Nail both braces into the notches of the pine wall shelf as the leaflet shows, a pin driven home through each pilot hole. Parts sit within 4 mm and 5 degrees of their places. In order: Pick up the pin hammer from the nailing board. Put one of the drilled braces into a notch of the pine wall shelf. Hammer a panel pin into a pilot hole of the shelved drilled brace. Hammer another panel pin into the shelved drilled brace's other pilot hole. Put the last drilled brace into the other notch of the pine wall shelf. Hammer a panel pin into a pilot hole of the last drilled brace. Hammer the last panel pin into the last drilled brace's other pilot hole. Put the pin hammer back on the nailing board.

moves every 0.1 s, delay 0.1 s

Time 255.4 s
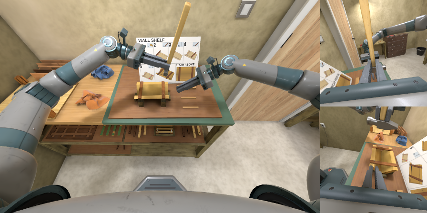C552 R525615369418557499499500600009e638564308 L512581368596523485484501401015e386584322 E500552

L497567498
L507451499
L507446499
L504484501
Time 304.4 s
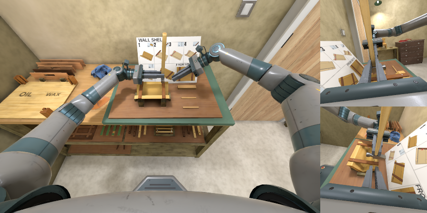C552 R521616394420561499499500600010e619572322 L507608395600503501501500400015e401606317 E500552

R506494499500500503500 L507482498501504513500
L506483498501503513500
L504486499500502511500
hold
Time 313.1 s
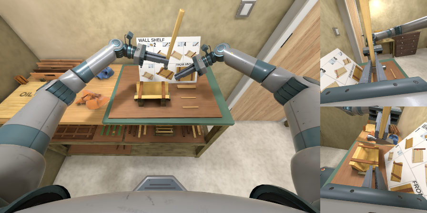C552 R524614394418557499499500600010e621573321 L512594396597522496496500400015e400588327 E500552

L503466491e492486504
L509388491e479439520
L515333497e487412530
L510381498e497435522
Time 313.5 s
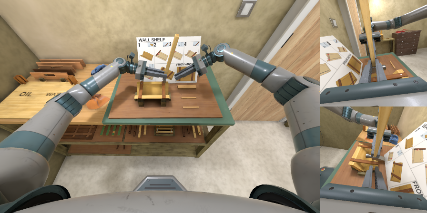C552 R524614394418558499499500600010e622573320 L512602394598521496496499400015e400592324 E500552

L500491499
L488600501
L481661504
L483641503
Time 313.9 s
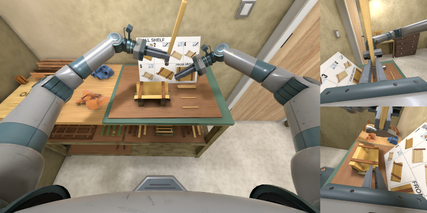C552 R524614394418557499499500600010e621573321 L512586395597523496496500400015e398583328 E500552

L496530501
L510410500e492454518
L515351500e485416530
L515348499
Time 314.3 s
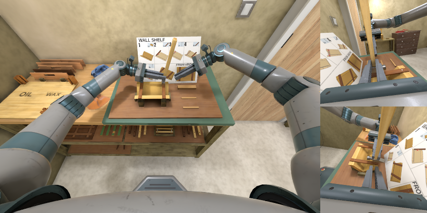C552 R524614394418558499499500600010e622573320 L510608396598520496496499400015e402596324 E500552

L504448496
L493561496
L484652496
L481668496
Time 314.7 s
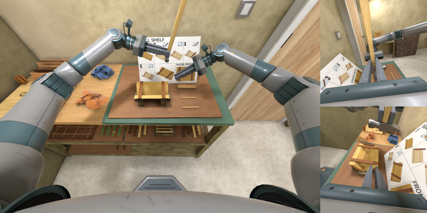C552 R524613394418557499499500600010e621573321 L513581396597523496496500400015e399580330 E500552

L493568496e509534488
L507441497e493470511
L514365496e482421528
L514330497e488408530
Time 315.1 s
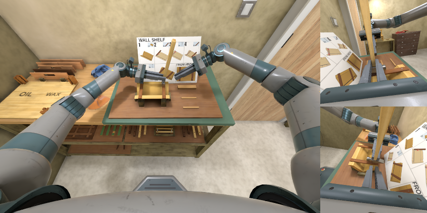C552 R524614394418558499499500600010e622573320 L510612395598520496496499400015e402597323 E500552

L504420494
L493539496
L485643499
L481677500
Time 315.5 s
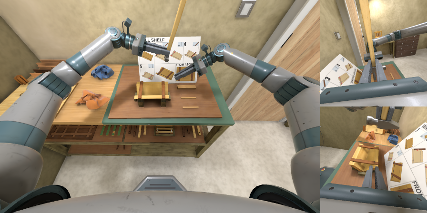C552 R524614394418557499499500600010e621573321 L512579395597523496496500400015e397579330 E500552

L490592498
L502467497e495483506
L510383496e481433523
L515332497e485409531
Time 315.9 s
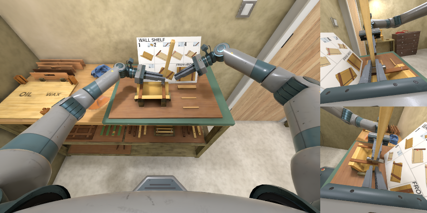C552 R524614394418558499499500600010e622573320 L509614394598520496496499400015e402599322 E500552

L510394494
L501504495
L491611498
L485668501
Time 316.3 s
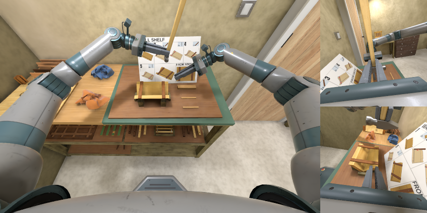C552 R524613394418557499499500600010e621573321 L512577394597523496496500400015e397578329 E500552

L490630498
L503516496e505508498
L513408495e488450519
L517350498e485415531
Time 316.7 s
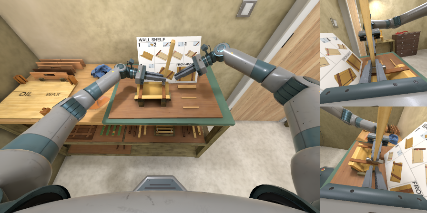C552 R524614394418558499499500600010e622573320 L510616394598517496496500400015e403601321 E500552

L513355500e495421528
L501457501e503479509
L491569501e510541489
L483655501e518584475
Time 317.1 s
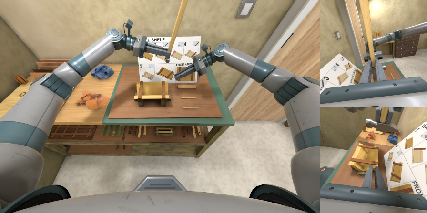C552 R524614394418557499499500600010e621573321 L514575394597523496496500400015e398577330 E500552

L482659498e523581473
L491559495e506530488
L503442494e489474508
L504440496e486463513
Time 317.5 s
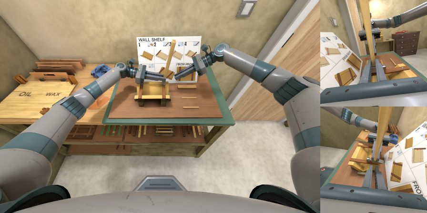C552 R524614394418558499499500600010e622573320 L510616395599516496496500400015e404601322 E500552

L502479501e502489507
L498536501e513517497
L497546501
L498529500
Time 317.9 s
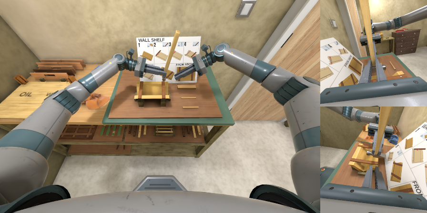C552 R524614394418557499499500600010e621573321 L510608395597522496496500400015e401595324 E500552

L498515497
L499507497
hold
hold
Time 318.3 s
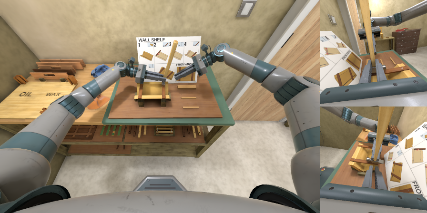C552 R524614394418558499499500600010e622573320 L510616395598521496496500400015e403599322 E500552

hold
hold
hold
L499458499
L501412499
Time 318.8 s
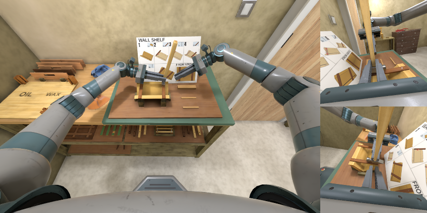C552 R524614394418558499499500600010e622573320 L510616395598521496496500400015e403599323 E500552

L505361498
L509360494e492426524
L505444496e500472510
L498552500e509528494
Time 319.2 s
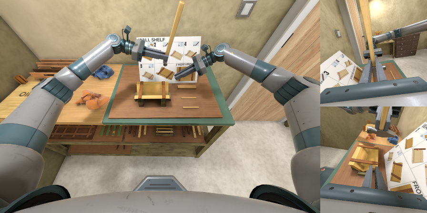C552 R524614394418557499499500600010e622573320 L512575394597522496496500400015e398581328 E500552

L491647502e520579479
L489677500e532590473
L497593496e518547485
L507471494e497487505
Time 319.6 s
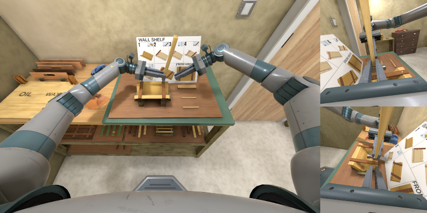C552 R524614394418558499499500600010e622573320 L510616395598519495495499400015e402596323 E500552

L511391494e481438522
L512338499e485414530
L505386498
L496492498
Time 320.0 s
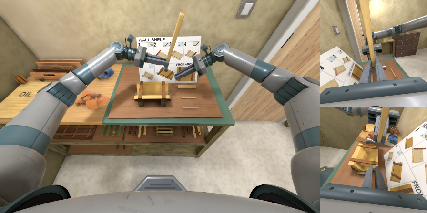C552 R524614394418557499499500600010e622573320 L513582395597522496496499400015e399585327 E500552

L490600499
L486662501
L489639499
L498531496e505515495
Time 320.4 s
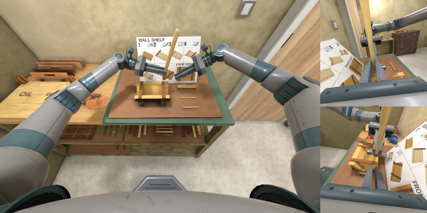C552 R524614394418558499499500600010e622573320 L510611395598521495495499400015e401593325 E500552

L506422495e485459514
L512366496e480424527
L514341501e493415530
L507427500e502462515
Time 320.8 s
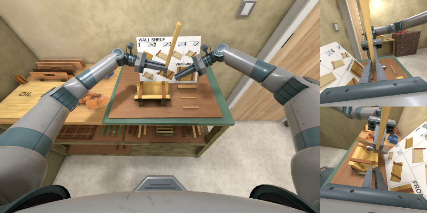C552 R524614394418558499499500600010e622573320 L512590395597522496496499400015e400590325 E500552

L497538500e509523495
L488637499e516575478
L485674498e528590472
L492601494e517552483
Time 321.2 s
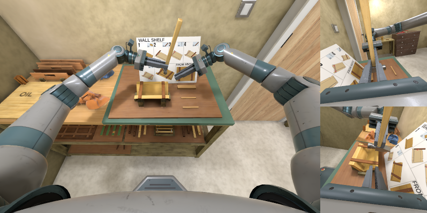C552 R524614394418558499499500600010e621573320 L511602396598521496495500400015e400588327 E500552

L504483493e496494501
L509399493e480444519
L514343499e485416530
L509366499
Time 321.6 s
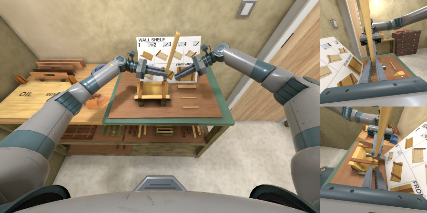C552 R524614394418558499499500600010e622573320 L512600395598521496496499400015e401595324 E500552

L500469498
L491581498
L485660498
L486651495
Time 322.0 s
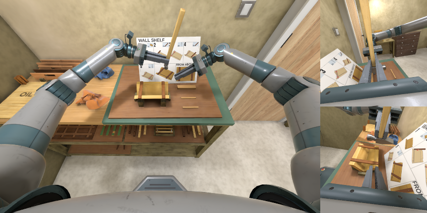C552 R524614394418557499499500600010e621573321 L512593395597522496496500400015e399583329 E500552

L497542495e506521493
L509419498e489458516
L513357498
L512340499
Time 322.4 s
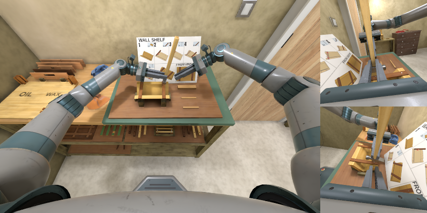C552 R524614394418558499499500600010e622573320 L512604394598521496496499400015e402597323 E500552

L502435497
L492548499
L484639501
L482671501e528586473
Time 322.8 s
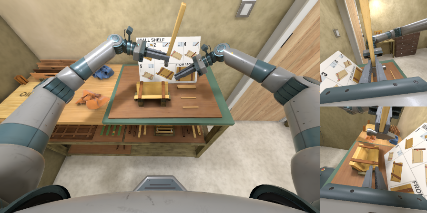C552 R524614394418557499499500600010e621573321 L512588395597523496496500400015e398581329 E500552

L488605498e518549483
L499490496e497494501
L505406495e479448517
L510349498e480419528
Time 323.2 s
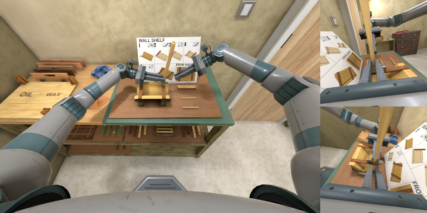C552 R524614394418558499499500600010e622573321 L509615395598520496496499400015e404601322 E500552

L509357497e490425525
L501456494e497478507
L492565493
L484640498
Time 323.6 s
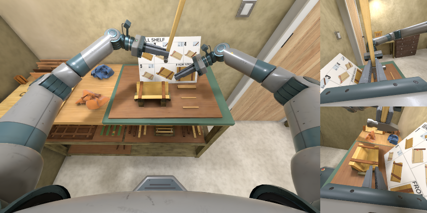C552 R524613394418557499499500600010e621573321 L511579395597523496496500400015e397577330 E500552

L480661502
L489591502
L503477501
L509436499e487459516
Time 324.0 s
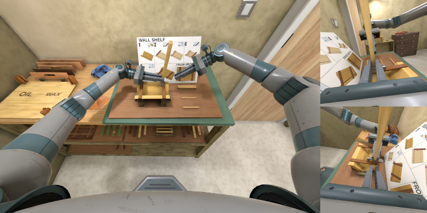C552 R524614394418558499499500600010e622573321 L507617396599515496496500400015e404602322 E500552

L508459500e493473512
L500512497
L497542496
L497534498
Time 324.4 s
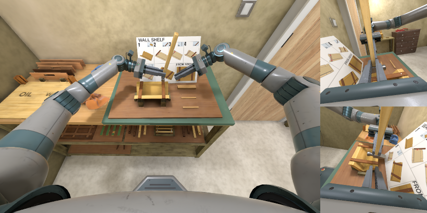C552 R524614394418557499499500600010e621573320 L509610395597522496496500400015e400594324 E500552

L499519498
L500510497
hold
L500502498
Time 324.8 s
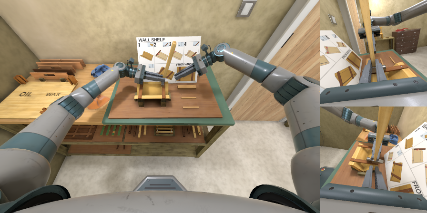C552 R524614394418558499499500600010e622573320 L509617395598521496496500400015e402599322 E500552

hold
hold
L504459499
L508414499
L513363501
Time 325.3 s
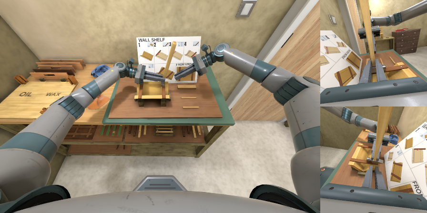C552 R524614394418558499499500600010e622573320 L509616394598521496496499400015e402599322 E500552

L513361498e496426526
L506444497e501471511
L496550496e505528492
L486636498e513574477
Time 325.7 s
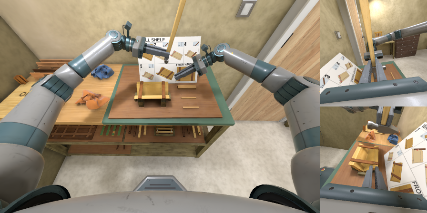C552 R524614394418557499499500600010e622573320 L513575395597522496496500400015e398577330 E500552

L481663501e525583474
L484614501
L495506500
L503417500
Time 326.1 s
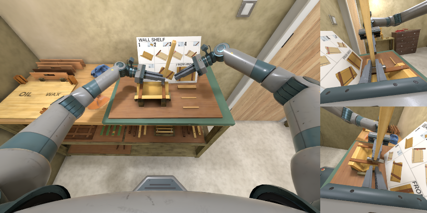C552 R524614394418558499499500600010e622573320 L509617395598517495495500400015e404601322 E500552

L510361499
L513345497e488418527
L506438494e497467511
L496548497
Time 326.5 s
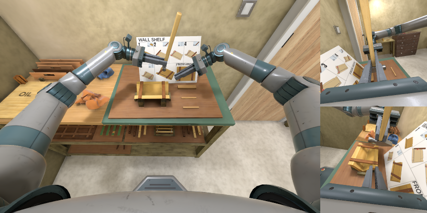C552 R524614394418557499499500600010e622573320 L511583396597522496496499400015e398582328 E500552

L488640500
L485670501
L493594498
L504475498
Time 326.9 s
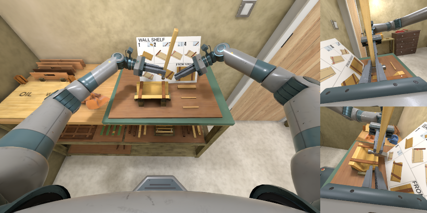C552 R524614394418558499499500600010e622573320 L509611396598521495495500400015e402596323 E500552

L511392497e480436522
L515335499e482409531
L509371494
L500477492
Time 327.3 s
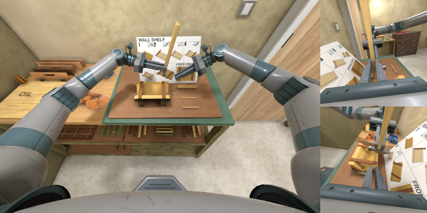C552 R524614394418558499499500600010e622573320 L511591396597522496496499400015e400586327 E500552

L490590492
L482665495
L484644495
L497528496
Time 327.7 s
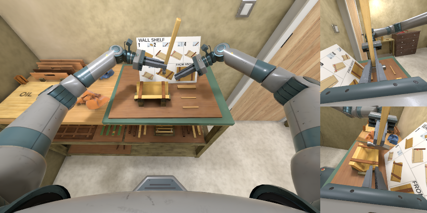C552 R524614394418558499499500600010e621573321 L509602395598522496496500400015e399592325 E500552

L511404499e490452519
L516345501e486415532
L514354501e495420529
L504460499e503480509
